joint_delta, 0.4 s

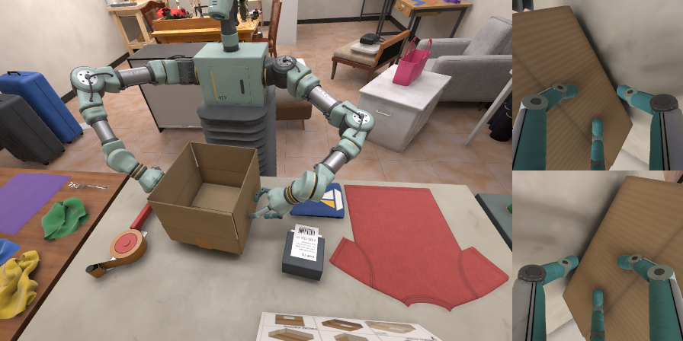R joints 109 38 -148 98 -8 32 65, 502 -143 888, 4 70 -71, 4 71 70, 64, tips 0 -40 147, 34 20 146, -35 20 146. L joints 71 51 -82 86 -79 73 88, 519 179 888, -4 -71 -71, 4 71 -71, 65, tips 0 40 146, 35 -20 147, -35 -20 147. Torso joints 357. Base. Camera 971 303 1561, -68 -18 -71, -19 98 -7

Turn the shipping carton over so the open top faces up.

R491496505497502497499508t500500500i504507501m498506501 L494496500501500492502506t500500499i501495501m499493501 B500500500
